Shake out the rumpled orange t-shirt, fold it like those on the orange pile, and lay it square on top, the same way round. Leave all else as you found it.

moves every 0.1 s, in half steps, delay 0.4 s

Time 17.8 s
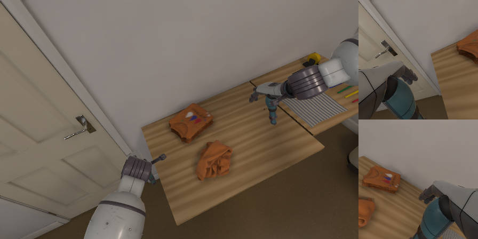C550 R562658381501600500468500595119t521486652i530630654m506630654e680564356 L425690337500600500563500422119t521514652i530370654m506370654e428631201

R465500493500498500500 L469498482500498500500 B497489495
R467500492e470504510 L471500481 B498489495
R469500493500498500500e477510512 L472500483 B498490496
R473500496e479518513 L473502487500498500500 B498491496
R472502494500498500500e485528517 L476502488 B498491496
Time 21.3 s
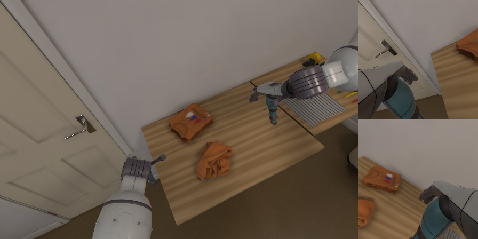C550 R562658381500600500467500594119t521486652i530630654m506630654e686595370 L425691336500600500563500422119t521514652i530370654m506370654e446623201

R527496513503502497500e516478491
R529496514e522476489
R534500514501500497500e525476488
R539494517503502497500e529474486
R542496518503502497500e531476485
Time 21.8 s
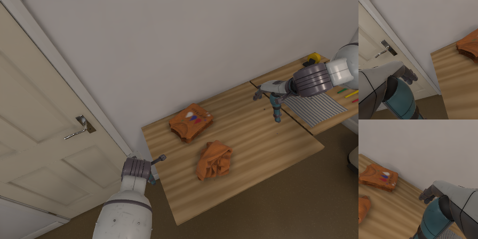C550 R567658384502600501468499595119t521486652i530630654m506630654e690592369 L425690336500600500563500422119t521514652i530370654m506370654e446623201

R546494518503502497500e534470482
R551494519500502496500e533470480
R552494518500502496500e536468477
R556494521501504497500e540470475
R559496517501504497500e543468472
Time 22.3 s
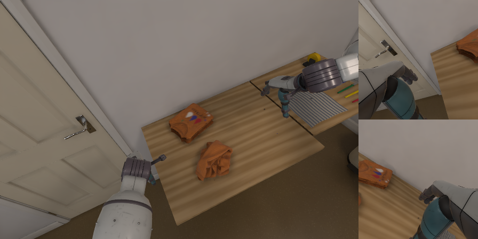C550 R577657388505600504469498595119t521486652i530630654m506630654e697585365 L425691336500600500563500422119t521514652i530370654m506370654e446623201

R561488519501504497500e546466469
R566494514499504498500e549472467
R570494513499506498500e550472465
R570492513e551468460
R570496508497504499500e551476460
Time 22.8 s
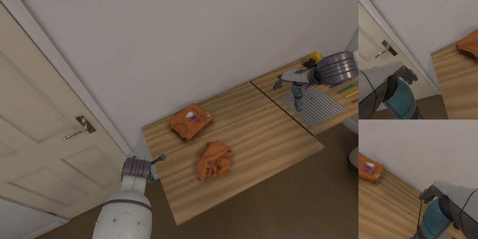C550 R592655394508600505471498596119t521486652i530630654m506630654e708577359 L425690337500600500563500422119t521514652i530370654m506370654e446623201

R571494506498506501500e554480457
R573494505499506503500e555482454
R572496501497506503500e556482452
R570496498495506504500e556490452
R569502494495506504500e556496452
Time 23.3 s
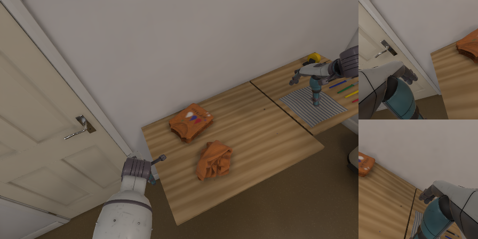C550 R610654397508600503475499597119t521486652i530630654m506630654e721570349 L425691336500600500563500422119t521514652i530370654m506370654e446623201

R566502493495506509500e556496447
R562504488495506509500e556500447
R560506482493504509500e556506445
R555508480494504511500e554514446
R548508479494504513500e554518446
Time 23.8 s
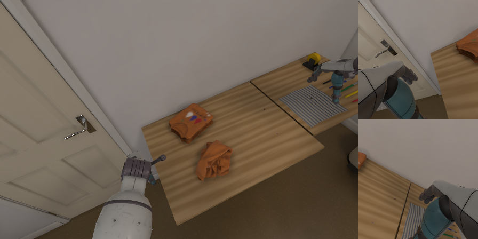C550 R629653396504600500481501598119t521486652i530630654m506630654e737567337 L425690336500600500563500422119t521514652i530370654m506370654e446623201

R542512475493504516500e551526449
R535514473493502516500e549528450
R527514472493500516500e546532454
R521516472494500517500e542538455
R517514474496500517500e537542459
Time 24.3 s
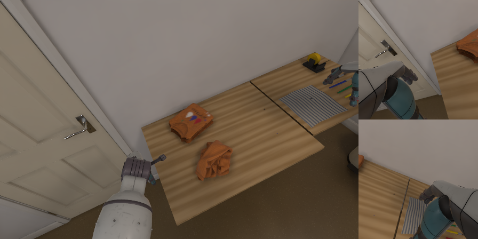C550 R643655391493600495484504599119t521486652i530630654m506630654e752570322 L425690336500600500563500422119t521514652i530370654m506370654e446623201

R514516475497500514500e538544461
R511514480501498513500e532546466
R511516485503498512500e527552470
R509514490506498509500e526550472
R507516495507498506500e520548479
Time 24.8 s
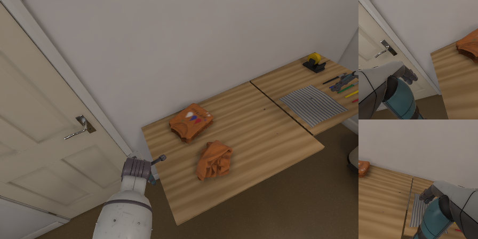C550 R648659384477597490484506598119t521486652i530630654m506630654e764580310 L425691336500600500563500422119t521514652i530370654m506370654e446623201

R506516500508496503500e519552482
R503516503512496502500
R500512504513496501500e511550489
R497514503513496501500e506550493
R493512503513496499500e504554499
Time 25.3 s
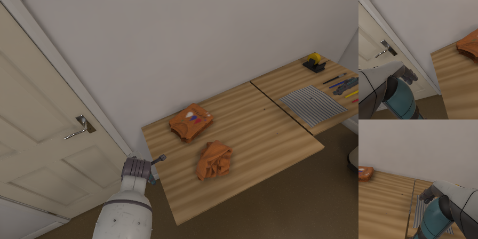C550 R650663381469595494481500598119t521486652i530630654m506630654e772593302 L425691336500600500563500422119t521514652i530370654m506370654e446623201

R486510503513494499500e501550502
R482512503513494499500
R477510503513494501500e499552507
R473510502513492501500e494548511 Le500500500
R468506502513492501500e493544514
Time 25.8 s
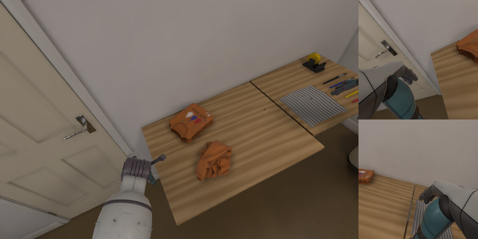C550 R649666382469595503477489597119t521486652i530630654m506630654e774606300 L425690336500600500563500422119t521514652i530370654m506370654e446623201

R462500502515490500500e489544520
R459504499514490499500e484544526
R460500501514492499500e486534525
R459496499513492501500
R460498497513490501500e485532521
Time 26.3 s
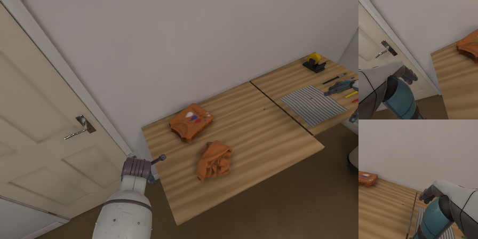C550 R643668383468594513471478593119t521486652i530630654m506630654e774619302 L425690336500600500563500422119t521514652i530370654m506370654e446623201

R459498495513490499500e484530524
R458492497513490499500e483524526
R457492496513490501500e480522525
R457494496513490501500e482522525
R459490495513492499500e481518527
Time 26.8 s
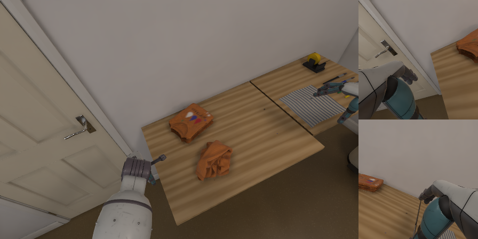C550 R632668383467592521463466587119t521486652i530630654m506630654e769629308 L425691336500600500563500422119t521514652i530370654m506370654e446623201

R461488494513492499500e481514527
R462490491511492500500e480514525
R462492491511490500500e482510525
R464488491511490500500e481508523
R467488492511492500500e483508522
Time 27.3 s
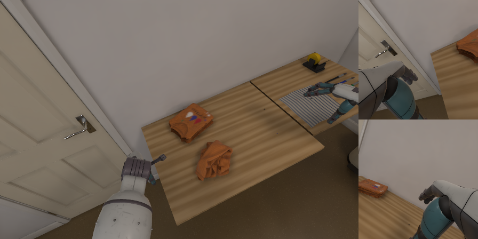C550 R621665382465589529456457579119t521486652i530630654m506630654e764635315 L425690336500600500563500422119t521514652i530370654m506370654e446623201

R469488493510494498500e484504524
R472492494510494498500e483502522
R474490493508494499500e486502519
R475492493506494500500e488500518
R480492493506494500500e488504513
